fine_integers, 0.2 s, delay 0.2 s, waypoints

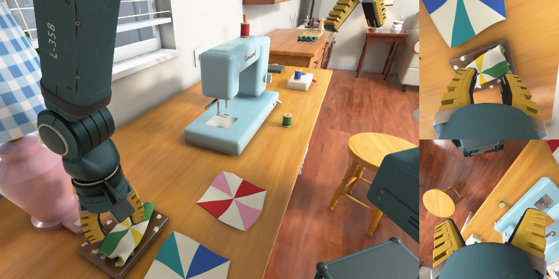R 464 21 314, 0 0 -100, 0 100 0, 87. L 280 611 64, 0 0 -100, -27 96 0, 42. Camera -21 513 402, 81 -21 -54, -28 -96 -4
46423,2122,31372,0,-31414,3,8701,27995,61122,6427,4349,-31075,16,4237

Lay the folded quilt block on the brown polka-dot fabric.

46434,2098,31381,4,-31415,5,8714,28348,60047,6916,-42,-31385,-4,4177
